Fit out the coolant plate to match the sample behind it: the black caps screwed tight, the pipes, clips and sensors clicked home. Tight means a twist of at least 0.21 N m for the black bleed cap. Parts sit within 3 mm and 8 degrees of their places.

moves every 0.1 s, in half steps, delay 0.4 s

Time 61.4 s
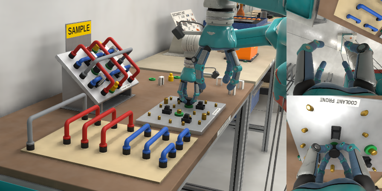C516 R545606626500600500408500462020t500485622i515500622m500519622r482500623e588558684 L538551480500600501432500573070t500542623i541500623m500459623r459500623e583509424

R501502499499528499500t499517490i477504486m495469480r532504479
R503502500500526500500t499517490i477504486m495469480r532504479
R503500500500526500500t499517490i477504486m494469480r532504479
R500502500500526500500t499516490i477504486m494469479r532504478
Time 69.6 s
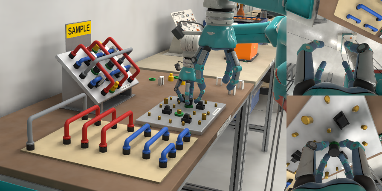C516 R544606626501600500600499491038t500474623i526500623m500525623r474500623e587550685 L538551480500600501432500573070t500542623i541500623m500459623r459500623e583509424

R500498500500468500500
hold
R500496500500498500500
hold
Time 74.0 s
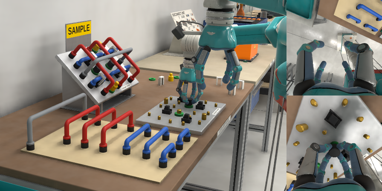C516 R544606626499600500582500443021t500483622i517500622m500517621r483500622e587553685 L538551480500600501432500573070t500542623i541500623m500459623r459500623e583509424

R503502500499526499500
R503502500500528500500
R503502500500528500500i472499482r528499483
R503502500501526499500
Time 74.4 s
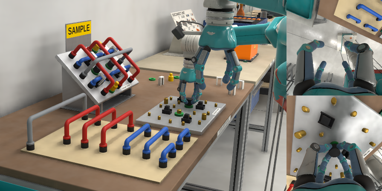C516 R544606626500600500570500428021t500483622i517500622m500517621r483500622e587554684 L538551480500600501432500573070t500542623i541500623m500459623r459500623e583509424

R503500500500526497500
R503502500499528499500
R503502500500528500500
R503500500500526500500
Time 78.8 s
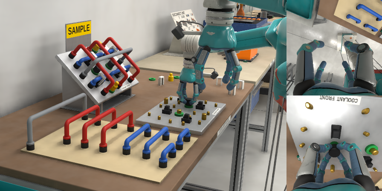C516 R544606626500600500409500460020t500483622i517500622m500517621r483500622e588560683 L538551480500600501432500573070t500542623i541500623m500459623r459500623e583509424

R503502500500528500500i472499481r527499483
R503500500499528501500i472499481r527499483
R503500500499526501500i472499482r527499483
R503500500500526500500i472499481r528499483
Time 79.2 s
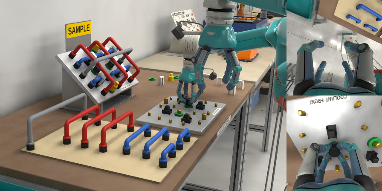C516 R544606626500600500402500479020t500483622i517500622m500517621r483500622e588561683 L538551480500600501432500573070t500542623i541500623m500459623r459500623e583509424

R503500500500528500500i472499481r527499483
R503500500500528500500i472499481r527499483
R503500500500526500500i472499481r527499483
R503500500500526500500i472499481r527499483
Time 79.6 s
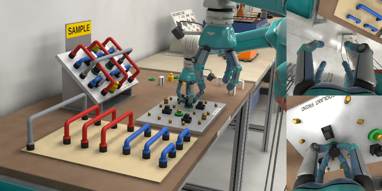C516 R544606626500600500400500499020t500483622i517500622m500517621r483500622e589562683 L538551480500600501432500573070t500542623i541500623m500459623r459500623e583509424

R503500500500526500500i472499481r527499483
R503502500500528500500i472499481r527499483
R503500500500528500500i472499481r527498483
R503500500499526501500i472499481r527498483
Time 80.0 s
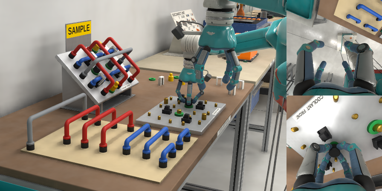C516 R544606626500600500402500521020t500483622i517500622m500517621r483500622e589563682 L538551480500600501432500573070t500542623i541500623m500459623r459500623e583509424

R503500500499526501500i472499481r527498483
R503500500500528500500i472499481r527498483
R503500500500528500500i472498481r527498483
R503500500500526500500i472498481r527498483
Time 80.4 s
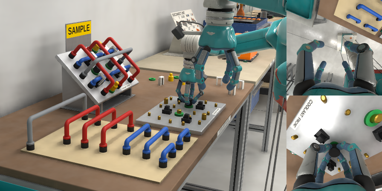C516 R544606626500600500407500538020t500483622i517500622m500517621r483500622e589564682 L538551480500600501432500573070t500542623i541500623m500459623r459500623e583509424

R503502500500526500500i472498481r527498483
R503500500500526500500i472498481r527498483
R503500500500528500500i472498481r527498483
R503500500500528500500i472498481r527498483
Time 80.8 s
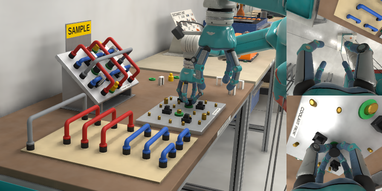C516 R544606626500600500418500558020t500483622i517500622m500517621r483500622e589565682 L538551480500600501432500573070t500542623i541500623m500459623r459500623e583509424

R503500500500526500500i472498481r527498483
R503500500500526500500i472498481r527498483
R503500500500528500500i472498481r527498483
R503502500500528500500i472498481r527498483
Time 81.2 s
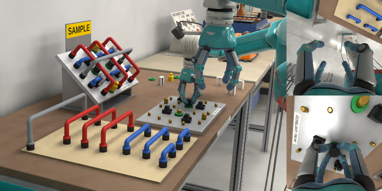C516 R544606626500600500430500571020t500483622i517500622m500517621r484500622e589566681 L538551480500600501432500573070t500542623i541500623m500459623r459500623e583509424

R501500501500526500500i472498481r527498483
R501500501500526500500i472498481r527498483
R503500500501528501500i472498481r527498483
R503500500501528501500i472498481r527498483
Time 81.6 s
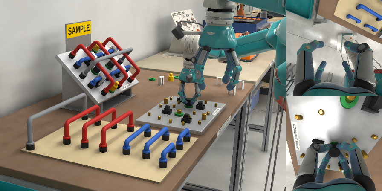C516 R544606626500600500445500584020t500483622i517500622m500517621r484500622e589567681 L538551480500600501432500573070t500542623i541500623m500459623r459500623e583509424

R501500501500526500500i472498481r527498483
R501500501500526500500i472498481r527498483
R503502500500528500500i472498481r527498483
R503500500500528500500i472498481r527498483
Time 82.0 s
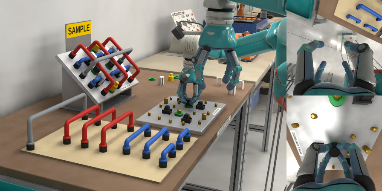C516 R544606626500600500463500593020t500483622i517500622m500517621r484500622e589569680 L538551480500600501432500573070t500542623i541500623m500459623r459500623e583509424

R501500501500526500500i472498481r527498483
R501500501501526501500i472498481r527498483
R503500500501528501500i472498481r527498483
R501500501500528500500i472498481r527498483
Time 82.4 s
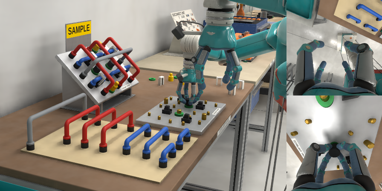C516 R544606626500600500484500599020t500483622i517500622m500517621r484500622e590570680 L538551480500600501432500573070t500542623i541500623m500459623r459500623e583509424

R501500501500526500500i472498481r527498483
R503500500500526500500i472498481r527498483
R503500500500528500500i472498481r527498483
R501502501500528500500i472498481r527498483
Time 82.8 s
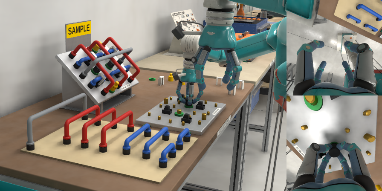C516 R544606626500600500502500600020t500483622i517500622m500517621r484500622e590571679 L538551480500600501432500573070t500542623i541500623m500459623r459500623e583509424

R503500500501526501500i472498481r527498483
R503500500501524501500i472498481r527498483
R501500501500516500500i472498481r527498483
Ri472498481r527498483
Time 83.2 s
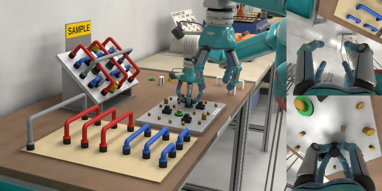C516 R544606626500600499524501597020t500483622i517500622m500517621r484500622e590573679 L538551480500600501432500573070t500542623i541500623m500459623r459500623e583509424

Ri472498481r527498483
Ri472498481r527498483
Rt500514493i479498488m500480489r520498490
Rt500504498i493499497m500494497r506499497
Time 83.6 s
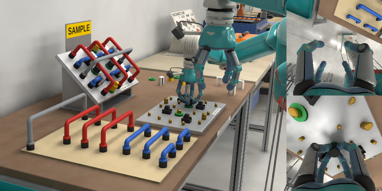C516 R544606626500600499535501594020t500483622i517500622m500517621r484500622e590574678 L538551480500600501432500573070t500542623i541500623m500459623r459500623e583509424

Rt500499500i501500500m500501500r499500500
Rt500498500i502500500m500502500r498500500
Rt500497500i503500500m500503500r497500500
Rt500496500i503500500m500504500r496500500
Ri503500500
R503500500m500501500r495500501
Rr495500501
Rr494500501
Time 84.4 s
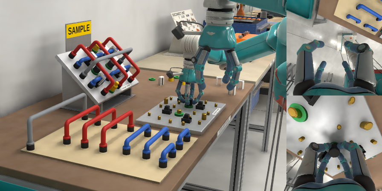C516 R544607626500600499535501594027t500480622i520500622m500520622r482500622e590574678 L538551480500600501432500573070t500542623i541500623m500459623r459500623e583509424

R503498500
R503492500r493500501e496490504
R503488500501488501500r493500502e494474511
R503490500501450501500e490446522
R501494499500414500500
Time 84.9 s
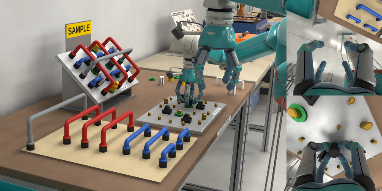C516 R544607626500600500536500593031t500477622i523500622m500522622r481500621e590574678 L538551480500600501432500573070t500542623i541500623m500459623r459500623e583509424

R501496501500398500500t500499500i501500500m500501500r499500500e498464513
R501496501500394500500t500498501i502500501m500502501
R501496501500394500500m500503501
R501498499500394500500t500498501i502500501m500503501
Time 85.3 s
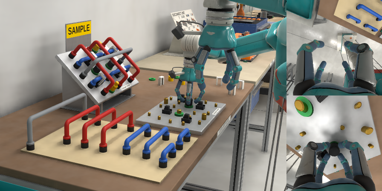C516 R544605626500600500503500600031t500477622i523500622m500522622r474500623e589566681 L538551480500600501432500573070t500542623i541500623m500459623r459500623e583509424

R500496500499394501500
R501494499499394501500
R503496500500394500500i501500500
R500496500500392500500
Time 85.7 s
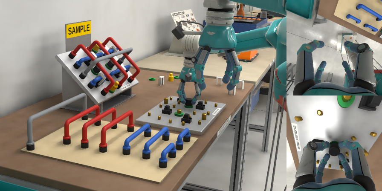C516 R544606626500600500439500579035t500475623i524500623m500524622r474500623e589562683 L538551480500600501432500573070t500542623i541500623m500459623r459500623e583508424

R500496500500394500500
R500496500501394501500
R503496500501394501500
R503498500500394500500
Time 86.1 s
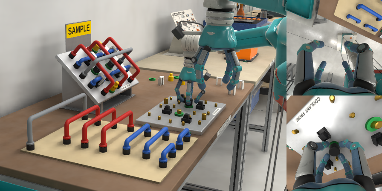C516 R544605626500600499401500513037t500475623i525500623m500525623r474500623e588559684 L538551480500600501432500573070t500542623i541500623m500459623r459500623e583508424

R501496499500394500500
R500496500500392500500
R503496500500392500500
R503496500500394500500
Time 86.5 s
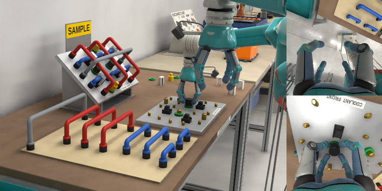C516 R544605626500600500421499439037t500475623i525500623m500525623r474500623e588556684 L538551480500600501432500573070t500542623i541500623m500459623r459500623e583508424

R503496500500394500500
R500498500499394501500
R500498500499392501500
R501496501501392501500
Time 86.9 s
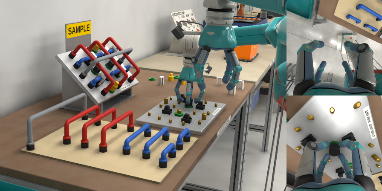C516 R544605626500600499487499401037t500475623i525500623m500525623r474500623e588554684 L538551480500600501432500573070t500542623i541500623m500459623r459500623e583508424

R503496500501394501500
R503496500500404500500
R503496500500440500500
Rm500501501
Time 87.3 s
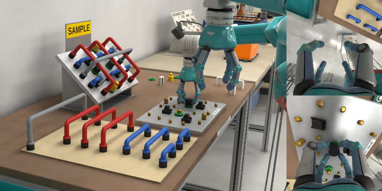C516 R544606626500600499569499427037t500475623i525500623m500525623r474500623e587552685 L538551480500600501432500573070t500542623i541500623m500459623r459500623e583508424

hold
Rt500505500i495500500m500496500r504500500
Rm500495500
Rt500506500i495500500m500495500
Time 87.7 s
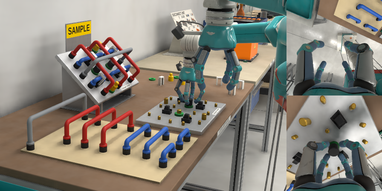C516 R544605626500600500594500465037t500475623i525500623m500525623r474500623e587551685 L538551480500600501432500573070t500542623i541500623m500459623r459500623e583508424

Rt500506500i495500500m500495500r504500500
Rt500502500i495500500m500495500r504500500
Rt500500499i495500500m500495500r504500500
Rt500503499i499500500m500498500r501500500
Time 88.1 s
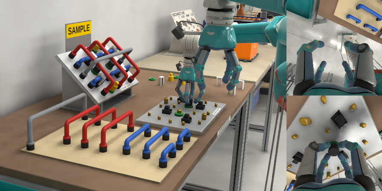C516 R544605626500600500594500465029t500479623i521500623m500521623r477500623e587551685 L538551480500600501432500573070t500542623i541500623m500459623r459500623e583508424

Rt500513495i487500493m500486493r513500494
Rt500521490i476500485m500476485r524500486
Rt500525485i470500479m500469478r530500480
Rm500470479r529500481
Rt500523486i471500481m500471480r528500482
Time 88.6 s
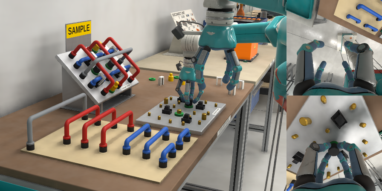C516 R544605626500600500594500465024t500481624i518500623m500519624r480500623e587551685 L538551480500600501432500573070t500542623i541500623m500459623r459500623e583508424

Rt500522487
R503492500500504500500
R503494500500512500500
R503496500500518500500
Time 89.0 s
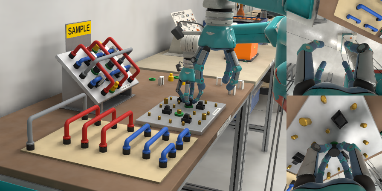C516 R544606626500600500594500465021t500483623i517500622m500517623r482500622e587551685 L538551480500600501432500573070t500542623i541500623m500459623r459500623e583508424

R503496500500518500500
R503496500499518499500
R503498500499520499500
R503500500500520500500
R503500500500518500500
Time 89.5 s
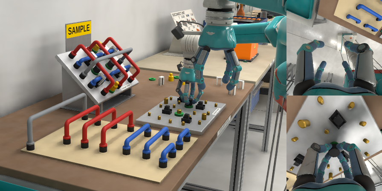C516 R544606626500600500591500458021t500483623i516500622m500517622r482500622e587551685 L538551480500600501432500573070t500542623i541500623m500459623r459500623e583508424

R503500500499518499500
R503500500499518499500
R503500500500518500500
R503500500500518500500
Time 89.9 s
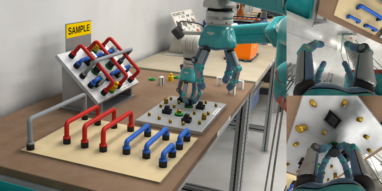C516 R544606626499600500583500444020t500483623i516500622m500517622r482500622e587552685 L538551480500600501432500573070t500542623i541500623m500459623r459500623e583508424

R503500500499520499500
R503500500499520499500
R503498500499518499500
R503498500499518499500
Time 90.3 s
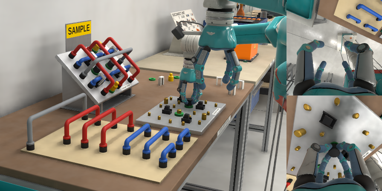C516 R544606626499600500575500434020t500483623i516500622m500517622r482500622e588552685 L538551480500600501432500573070t500542623i541500623m500459623r459500623e583508424

R503500500499520499500
R504500499500520500500
R504498499500518500500
R503498500499518499500
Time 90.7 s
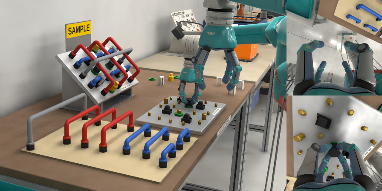C516 R544606626500600499565500424020t500483623i516500622m500517622r482500622e588553685 L538551480500600501432500573070t500542623i541500623m500459623r459500623e583508424

R503500500499518499500
R504500499499518499500
R504498499500518500500
R503498500500518500500
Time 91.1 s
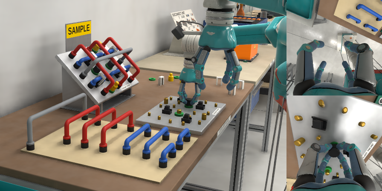C516 R544606626499600500553500415020t500483623i516500622m500517622r482500622e588553685 L538551480500600501432500573070t500542623i541500623m500459623r459500623e583508424

R503500500499520499500
R504500499499520499500
R504498499499518499500
R504498499500518500500
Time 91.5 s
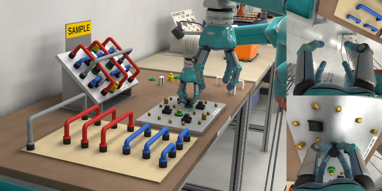C516 R544606626499600500542500409020t500483623i516500622m500517622r482500622e588553685 L538551480500600501432500573070t500542623i541500623m500459623r459500623e583508424

R504500499500518500500
R504500499497518500500
R503498500497518500500
R503498497499518499500
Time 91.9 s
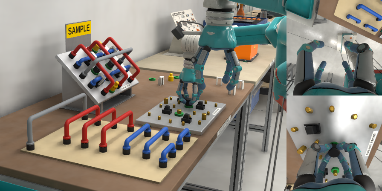C516 R544606626500600500528500404020t500483623i516500622m500517622r482500622e588554685 L538551480500600501432500573070t500542623i541500623m500459623r459500623e583508424

R503498497500518500500
R504498499499520501500
R504498499499520501500
R503498497499518499500
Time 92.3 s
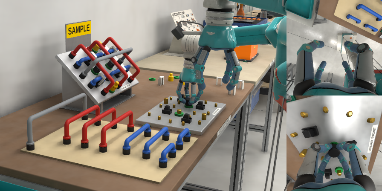C516 R544606626500600500517500401020t500484622i516500622m500517622r482500622e588554685 L538551480500600501432500573070t500542623i541500623m500459623r459500623e583508424

R503498497499518499500
R503500497499518501500
R503498497499518501500
R503498497499518499500
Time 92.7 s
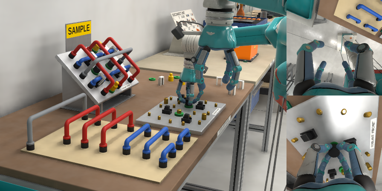C516 R544606626499600500500500400020t500483622i516500622m500517622r482500622e588555684 L538551480500600501432500573070t500542623i541500623m500459623r459500623e583508424

R503498497499518499500
R503498497499518501500
R503500497499518501500
R503498497499518501500
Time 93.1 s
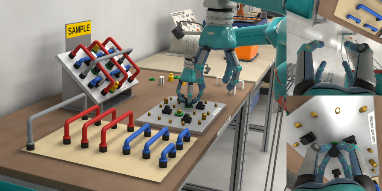C516 R544606626500600500487500401020t500483622i516500622m500517622r482500622e588555684 L538551480500600501432500573070t500542623i541500623m500459623r459500623e583508424

R503498497499518501500
R503498497497518500500
R503498497499520499500
R503498497500520500500
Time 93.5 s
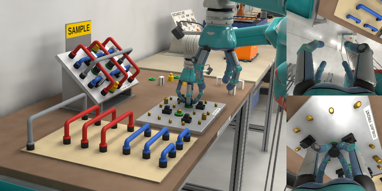C516 R544606626500600500475500403020t500484622i516500622m500517622r482500622e588556684 L538551480500600501432500573070t500542623i541500623m500459623r459500623e583508424

R503498497499518501500
R503498497499518501500
R503498497499518501500
R503498497499518501500
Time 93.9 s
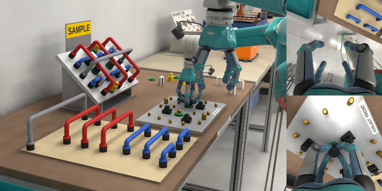C516 R545606626500600500460501408020t500484622i516500622m500517622r482500622e588556684 L538551480500600501432500573070t500542623i541500623m500459623r459500623e583508424

R503498497499518501500
R503498497499518501500
R503498497500518500500t500520488i473500482m500471480r527500483
R503500497500518500500
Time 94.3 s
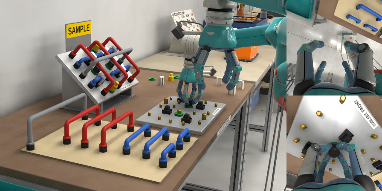C516 R545606626500600500449500414020t500484622i516500622m500517622r482500622e588557684 L538551480500600501432500573070t500542623i541500623m500459623r459500623e583508424

R503498497499518501500
R503498497499518501500
R501498499499518501500
R501498499499518501500
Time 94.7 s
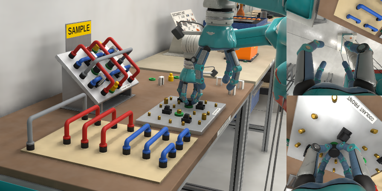C516 R545606626500600501437501423020t500484622i516500622m500517622r482500622e588557684 L538551480500600501432500573070t500542623i541500623m500459623r459500623e583508424

R503498497499520501500
R503498497499520501500
R501500499499518501500
R503498497500518500500
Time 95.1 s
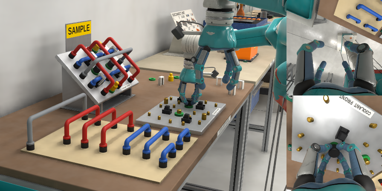C516 R545607626500600501428500431020t500484622i516500622m500517622r482500622e588558684 L538551480500600501432500573070t500542623i541500623m500459623r459500623e583508424

R503498497500516500500
R501498499499510501500
R503498497499506501500
R503498497499506501500
